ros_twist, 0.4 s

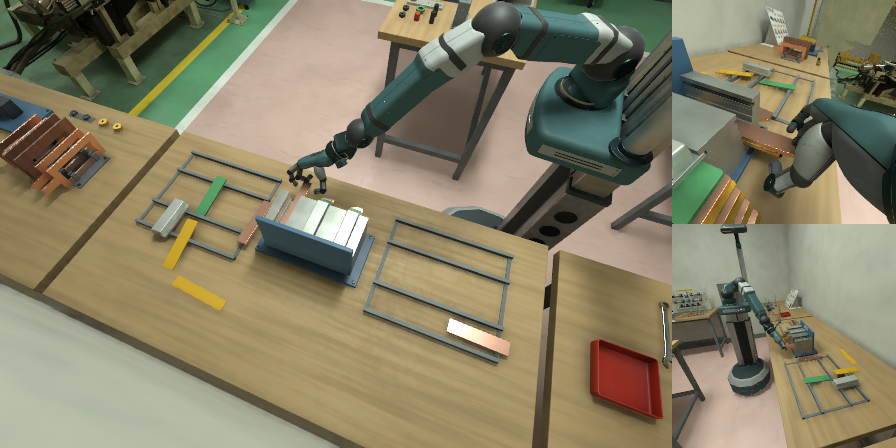R 652 475 57, 0 51 -86, 100 5 3, 34, tips 15 13 109, 15 80 110, 6 44 75. Base. Camera 311 940 842, 23 -44 -87, -89 -45 -1

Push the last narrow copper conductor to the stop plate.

twist: {linear: {x: 0.072, y: -0.059, z: 0.005}, angular: {x: 0.00, y: 0.00, z: -0.11}}
gripper: {position: 0.034}
thumb: {thumb_x: 0.000, thumb_y: 0.000, thumb_z: 0.000}
index: {index_x: 0.000, index_y: 0.000, index_z: 0.000}
middle: {middle_x: 0.000, middle_y: 0.000, middle_z: 0.000}
cmd_vel: {linear: {x: 0.000, y: 0.000}, angular: {z: 0.000}}
